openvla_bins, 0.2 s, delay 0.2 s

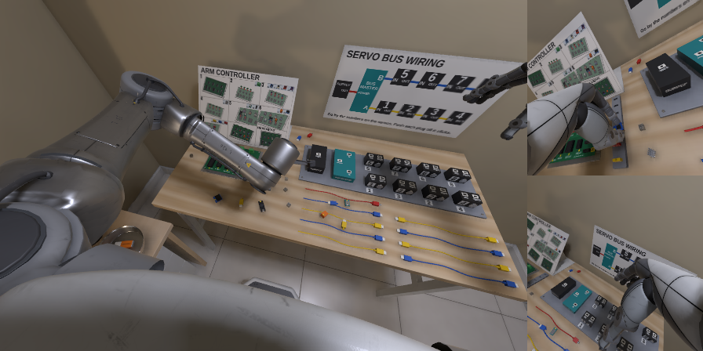R 485 -135 413, -29 53 79, 8 -81 58, 104, tips 9 -10 133, 25 112 135, 6 113 135, -11 113 131. L 60 -25 715, 1 56 83, 3 83 -56, 4, tips 16 -34 134, 18 -61 135, 7 -49 68, -11 -47 60. Base. Head 14 54. Camera 648, 0 -58 -82

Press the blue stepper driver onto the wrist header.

128 128 128 128 128 128 255 128 128 128 128 128 128 128 128 128 128 128 128 112 118 136 128 102 91 0 128 128 128 128 128 128 128 128 128 128 128 128 128 128 128 128 128
